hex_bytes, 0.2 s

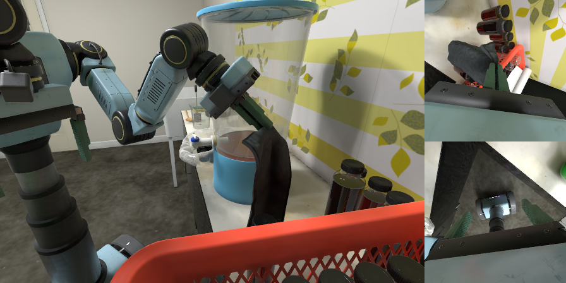R -263 164 291, 0 100 0, -55 0 -83, 110. L 96 138 396, 70 70 -16, 58 -68 -44, 4. Camera 1224, -1 40 92, 100 3 0

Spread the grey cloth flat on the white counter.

800800800800800800000800800800800800800FF2
